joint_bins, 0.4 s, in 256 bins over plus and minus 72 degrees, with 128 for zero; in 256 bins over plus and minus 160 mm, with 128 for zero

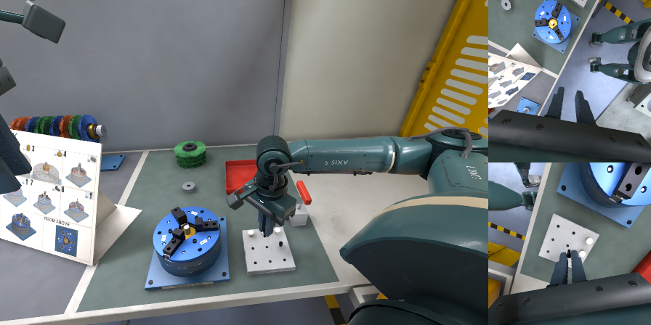R joints 63 75 -72 126 -100 87 -47, 348 -308 87, 0 0 -100, 99 11 0, 8. L joints 131 18 -99 88 -51 95 -36, 398 31 380, 0 0 -100, -96 27 0, 22. Torso joints 425. Base. Head -37 34. Camera 99 -53 521, 66 -50 -57, -60 -80 0

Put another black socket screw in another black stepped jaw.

145 99 131 113 135 147 182 0 128 128 128 128 128 128 128 51 128 128 128 128 128 128
